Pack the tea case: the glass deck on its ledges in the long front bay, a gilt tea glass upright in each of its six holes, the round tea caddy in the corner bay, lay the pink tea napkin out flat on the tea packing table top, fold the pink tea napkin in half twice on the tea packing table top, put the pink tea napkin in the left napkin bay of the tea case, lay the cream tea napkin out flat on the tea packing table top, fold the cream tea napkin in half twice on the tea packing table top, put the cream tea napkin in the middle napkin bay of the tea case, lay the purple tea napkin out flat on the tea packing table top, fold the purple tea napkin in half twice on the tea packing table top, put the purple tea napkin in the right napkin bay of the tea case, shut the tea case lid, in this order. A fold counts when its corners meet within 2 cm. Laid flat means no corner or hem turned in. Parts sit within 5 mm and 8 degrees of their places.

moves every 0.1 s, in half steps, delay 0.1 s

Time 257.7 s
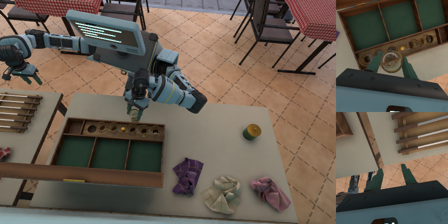C560 R328711412499600501400499506050e315691479 L464707360476591466418500557053e543693374

L400500501500520500500
L398500499500520502500
L400500499500518502500e417492487
L400502499500518502500e419490493
L400504501500518500500e419494497
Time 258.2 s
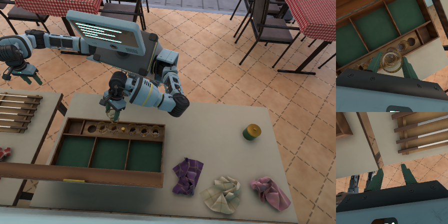C560 R328711412499600500400499506050e315690479 L436707359470591471430500571053e519690369

L402504500498518500500e416496501
L400500501498518502500e418492507
L400500501500518502500
L416512499500516500500
L436534497498514500500
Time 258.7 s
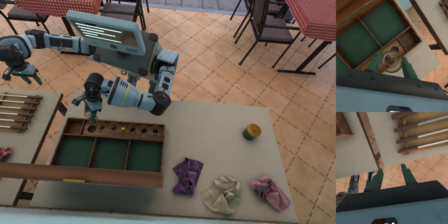C560 R328711412499600500400499506050e315690479 L409708359466591477443500582053e496690371

L461558495
L486574495500502502500
L496574500
L498558502
L500542502
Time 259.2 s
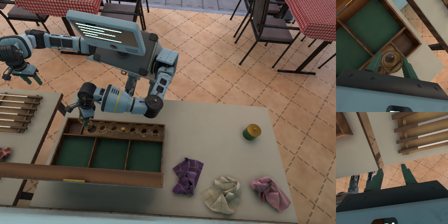C560 R328711412499600500400499506050e315690479 L401725359464591478447500585053e494700370

L500526500
hold
L500502502
hold
hold
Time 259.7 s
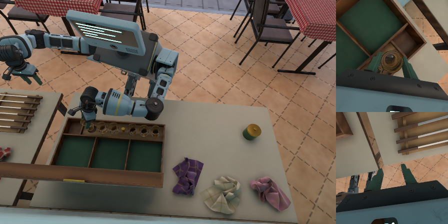C560 R328711412499600500400499506050e315690479 L401729359464591478447500585053e495702369

hold
L500500500
L500504500
L502508502
L504508502
L502510502
L500510500
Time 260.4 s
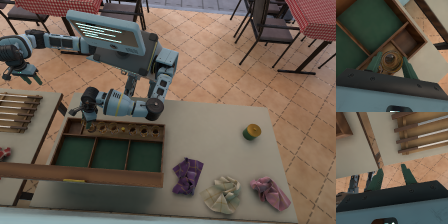C560 R328711412499600500400499506050e315690479 L402731359464591478447500585053e495703369

L500510500
L502510500
L500510500
L500510500
L500510502
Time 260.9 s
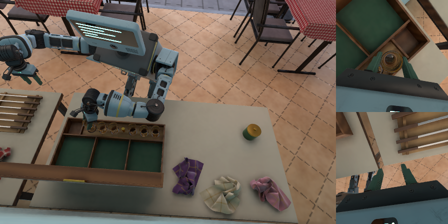C560 R328711412499600500400499506050e315690479 L402734359464591478447500585053e496705369

L502512500
L502512500
L502512500
L500510498
L500508498
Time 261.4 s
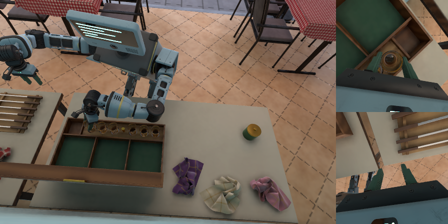C560 R328711412499600500400499506050e315690479 L402737360464591478447500585053e496707368

L498508500
L498510500
L498510500
L500510500
L500510500
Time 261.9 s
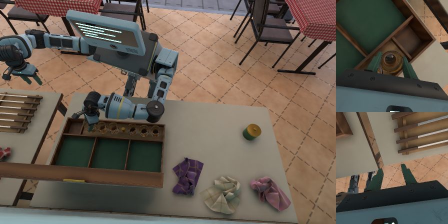C560 R328711412499600500400499506050e315690479 L401740359464591478447500585053e496708368

L500510500
L500500500
hold
hold
hold
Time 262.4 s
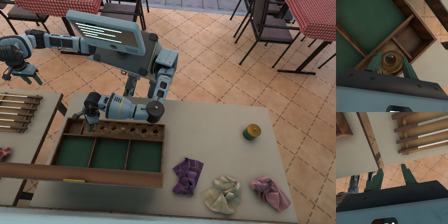C560 R328711412499600500400499506050e315690479 L401740359464591478447500585053e496709368

hold
hold
L500500500500500500515
hold
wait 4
L502490500
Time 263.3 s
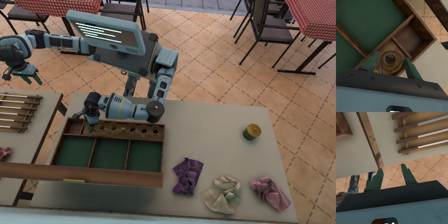C560 R328711412499600500400499506050e315690479 L401740359464591478447500585068e496709368

L502476500
L500452500
L500432498
L510426499
L528430500500496500504
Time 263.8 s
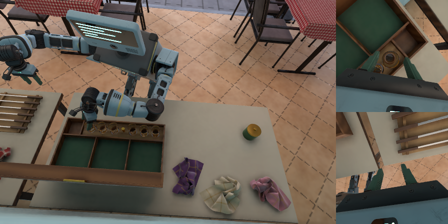C560 R328711412499600500400499506050e315690479 L403727359464591478447500585068e495702369

L554450499500488500500e544468496
L578470497500484500507
L594486496500480500500
L598496494500480500503
L602498493500480498500
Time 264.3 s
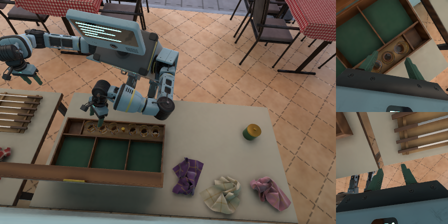C560 R328711412499600500400499506050e315690479 L421719359467590473436500577078e508698368

L602498495502478498504
L604500495502478500500
L606502495500480500503e590504514
L604502497500480498500e590502520
L604502497502480498503e591504526
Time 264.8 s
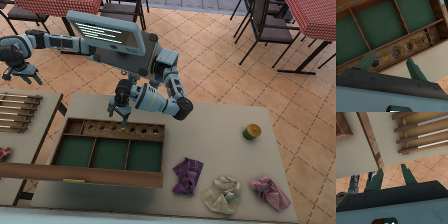C560 R328711412499600501400499506050e315691479 L452719358474590466421500561085e537700371

L602500495500480500500
L604502493502478500504
L602500491502478500500
L604502493500480498503
L604500497500480498500
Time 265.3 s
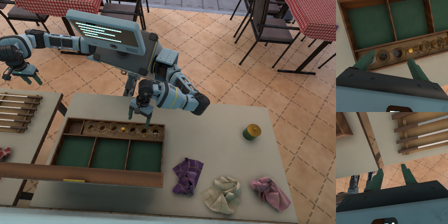C560 R328711412499600500400499506050e315690479 L478719356480591463411499546095e556702379

L604498497500480498504
L606498495500480500500
L604500493500478500503
L604498493500478500500
L604496495502480498503
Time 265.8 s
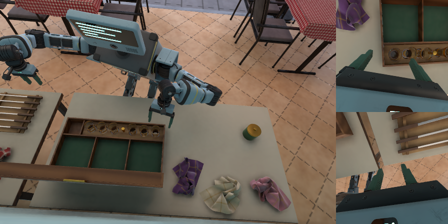C560 R328711412499600500400499506050e315690479 L510718355488590459403499526102e580705401

L604498497502480498500
L604502497500478500500
L604502499500478500500
L604502501500478500500e534508569
L604502501500478500500
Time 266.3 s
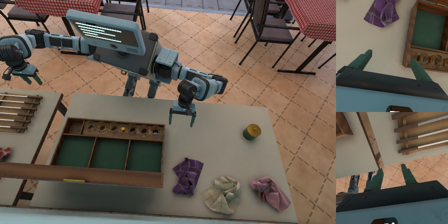C560 R328711412499600500400499506050e315690479 L539718355497591458400499506105e591707421

L604502501500478498500
L602502501500478498500
L602502501500478500500
L604504501500478500500e510506549
L607504503500478498500e508508544
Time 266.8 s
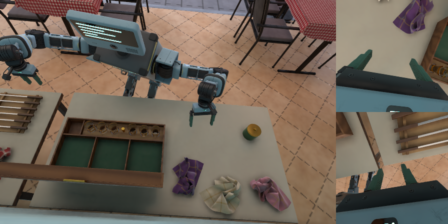C560 R328711412499600500400499506050e315690479 L564719356505591458401499488105e595708435

L607504503500478498500e505506536
L604504501500478500500e505504532
L604504501500478500500e502500522
L600504501500478498500e502502518
L600504501500478498500
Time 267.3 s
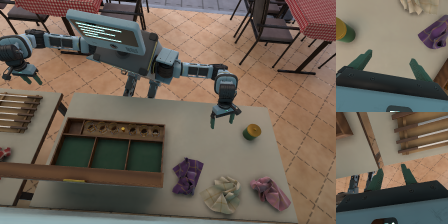C560 R328711412499600501400499506050e315690479 L594720357513591460405500468105e596709444

L602500501498478500500
L607502503500478498500
L609502503500478498500
L604502501500478500500e498498480
L602502501500478498500e498498472
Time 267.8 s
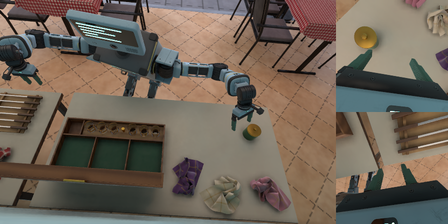C560 R328711412499600500400499506050e315690479 L626721358522591464415499447105e596708443

L602504501498478498500e497494468
L600506501498480498500e495496464
L578516501500484498500
L550526500500488498500
L526528500
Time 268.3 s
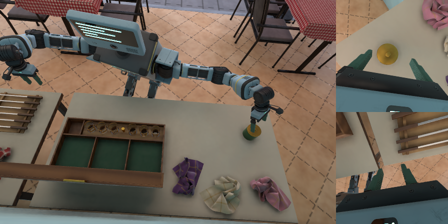C560 R328711412499600500400499506050e315690479 L648725359528591468425500434105e595707436

L508524499
L500514500
hold
hold
hold
L500504500
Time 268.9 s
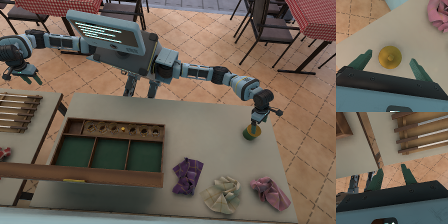C560 R328711412499600500400499506050e315690479 L649728359528590468425500433105e596707437

L500512500500500500503
L500522500
L500532498500500500497
L498538498
L498542498500500500497
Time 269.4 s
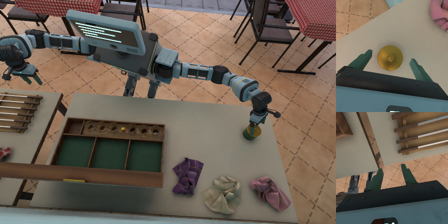C560 R328711412499600500400499506050e315690479 L649734359529590468425500433105e596708439

L500538500
L500534500
L502524500
L500514500
L500506500
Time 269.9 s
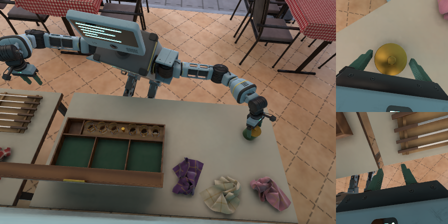C560 R328711412499600500400499506050e315690479 L649743359529590468426500433102e596709442

L500502502500500500503
hold
L500500500500500500497
hold
L500500498500500500497
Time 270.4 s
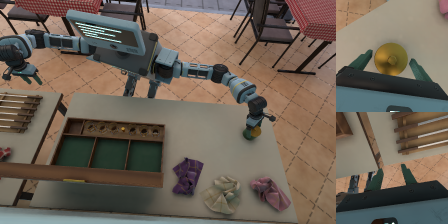C560 R328711412499600500400499506050e315690479 L649743359529590468426500433102e596709442

L500500500
hold
hold
L500500500500500500494
hold
L500500500500500500494
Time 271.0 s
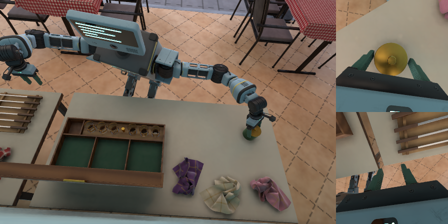C560 R328711412499600500400499506050e315690479 L649743359529590468426500433095e596709442

hold
L500500500500500500494
hold
L500500500500500500494
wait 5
L500490500
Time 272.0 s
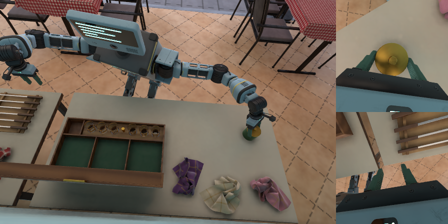C560 R328711412499600500400499506050e315690479 L649743359529590468426500433083e596709442

L500478502
L500458502
L500440500
L496424498e497494468
L488418497
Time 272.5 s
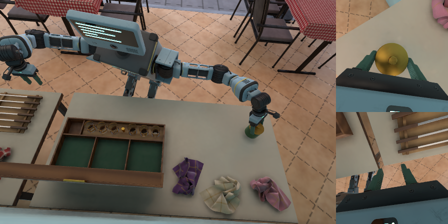C560 R328711412499600500400499506050e315690479 L650733359528591468426500433083e596708440

L462432497500508500500
L436450497500514500500
L414470499500518500500
L400482501500522500500
L394490501500524500500
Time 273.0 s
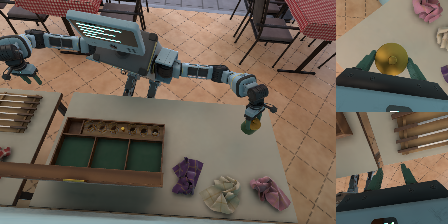C560 R328711412499600500400499506050e315690479 L631719358524590465417501444083e596707441

L390490501500524502500e502512522
L388488502500522502500e501510512
L390486501500522502500e501506506
L390486501500524502500e500502496
L394486499500524502500e499500486
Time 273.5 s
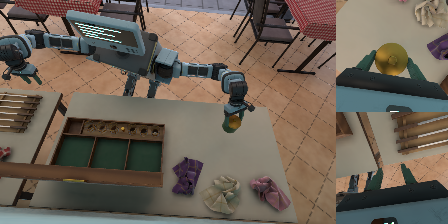C560 R328711412499600500400499506050e315691479 L601715358516590461407500463083e596708444

L394486499500524500500e498500480
L394486499500522500500e498500476
L394486499500522502500e495498464
L394486499500524502500e495500462
L396488499500524500500e492498456
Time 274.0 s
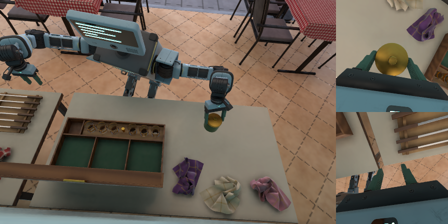C560 R328711412499600500400499506050e315690479 L575712358508590458402500481083e596708439

L394490501500524500500
L392492503500522502500
L390494503500520502500
L390496503500518500500
L390496503500518500500
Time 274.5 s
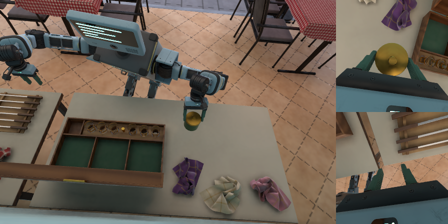C560 R328711412499600500400499506050e315690479 L543710358499590457400500503083e591706421

L394498501500520502500
L396500499500520500500
L394500501500518500500e451490424
L390500503500518500500e445484424
L390500505500518500500e442486427
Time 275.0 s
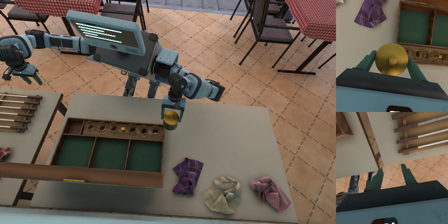C560 R328711412499600500400499506050e315690479 L513710358492591458402500521083e579703399

L390502505500518502500e432484430
L394500505500518502500e433474441
L396498507500520500500e435470449
L396496507500520500500e432468454
L398496503500518500500e430470458
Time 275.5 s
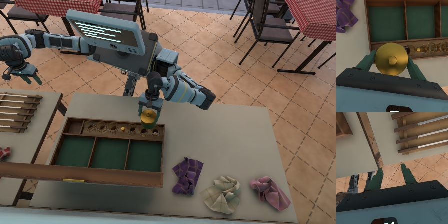C560 R328711412499600501400499506050e315690479 L486710359485591461407500536083e564698385

L394496501500518502500e418474459
L394496499500518502500e416484461
L392498499498518500500e409484466
L392500499498518500500
L394498501500518500500
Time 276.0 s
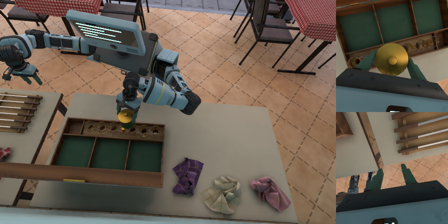C560 R328711412499600501400499506050e315690479 L454710359478591464415500553083e536691372

L398498501500518502500
L398500501500518502500
L396500501500520500500e413490495
L394498501498520500500e412488501
L392496503498518502500e410494506
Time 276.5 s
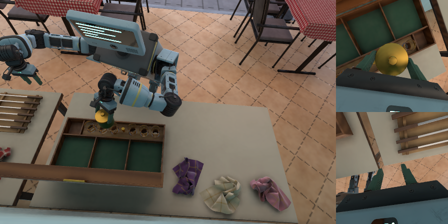C560 R328711412499600500400499506050e315690479 L425710359472591469426500567083e511689370

L392498503500518502500e409492512
L394498501500518500500
L396496503498518500500
L396496503498518502500
L400500503498518502500
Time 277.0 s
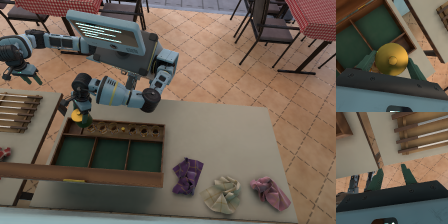C560 R328711412499600500400499506050e315690479 L395710360467591474438500579083e485688375

L408508502500518502500
L428528502500514502500
L454548500
L480558498498504500500
L496558498500502500500
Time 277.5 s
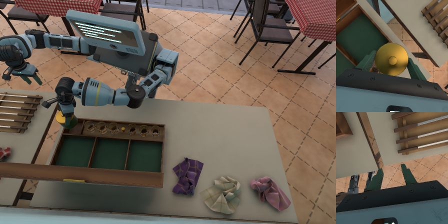C560 R328711412499600500400499506050e315690479 L378718360464591477447500585083e471691381

L502542498
L502526500
L500510500
hold
hold
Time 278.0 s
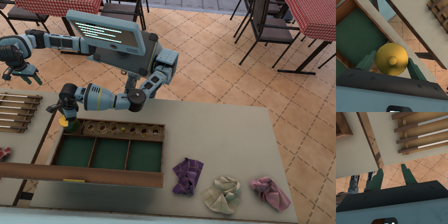C560 R328711412499600500400499506050e315690479 L378726360464591478447500585083e472697379

hold
L502500500
L502502502
L500504504500500498500
L500506504
L498508504
L500508502
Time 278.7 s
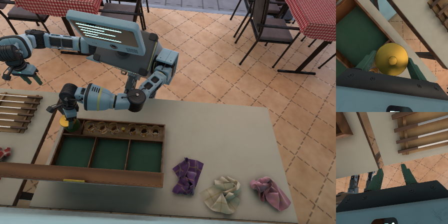C560 R328711412499600500400499506050e315690479 L378727361465591478447500585083e472698379

L500508502
L500508500
L500506500
hold
L502500500
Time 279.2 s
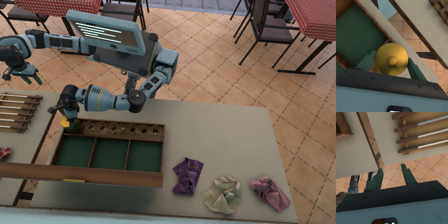C560 R328711412499600500400499506050e315690479 L378730361465591478447500585083e472699378

hold
hold
hold
L498498500
L496500500
L496502500
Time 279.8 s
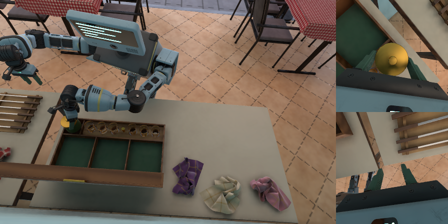C560 R328711412499600500400499506050e315690479 L378730361465591478447500585083e472699379

L498504500
L500504500
L500506500
L500508500
L500510500
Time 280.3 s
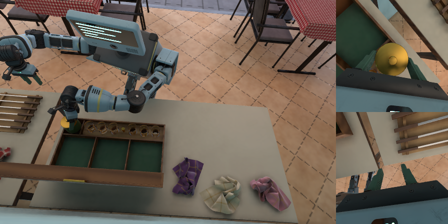C560 R328711412499600500400499506050e315690479 L377732361465591478447500585083e472701378

L500510500
L500510500
L500508500
L500508500
L500510502
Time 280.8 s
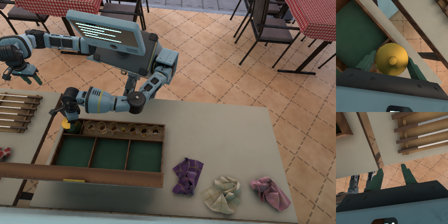C560 R328711412499600500400499506050e315690479 L377735361465591478447500585083e472702378

L500510502
L502508500
L502508500
L500510500
L500510502
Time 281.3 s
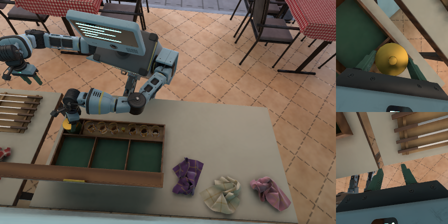C560 R328711412499600500400499506050e315690479 L377738361465591478447500585083e472704378

L502508502
L502508500
L500508500
L498508500
L500508500
